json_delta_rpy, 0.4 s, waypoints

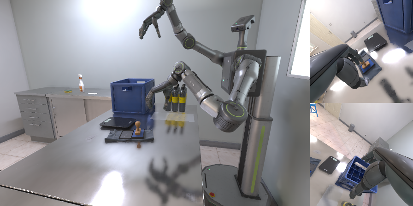R 696 140 612, 0 0 -100, 100 0 0, 114, tips 18 -13 147, 25 124 148, 5 125 149, -15 125 145, -33 123 122. L 575 436 181, 9 1 -100, -100 -5 -9, 60, tips 18 -17 148, 25 -95 149, 4 -94 149, -15 -95 145, -33 -97 130. Camera 386 1270 426, 23 -94 -25, -97 -24 -1

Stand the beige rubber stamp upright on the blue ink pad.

{"done": true}
